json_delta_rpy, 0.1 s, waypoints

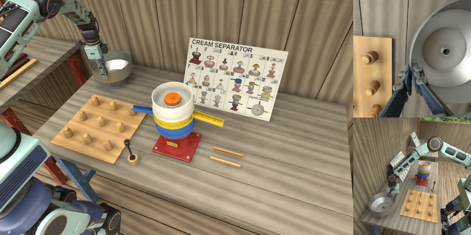R 629 100 94, 1 -1 -100, 94 33 1, 4. Base. Camera -126 -649 815, 61 30 -73, 38 -92 -7

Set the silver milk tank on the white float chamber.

{"arm": {"position": {"x": 0.0, "y": 0.0, "z": 20.0}, "rotation": {"roll": 0.0, "pitch": -0.1, "yaw": 0.1}, "grip": 0.00}, "base": {"forward": -0.6, "left": -0.6, "turn_left": 0.0}}
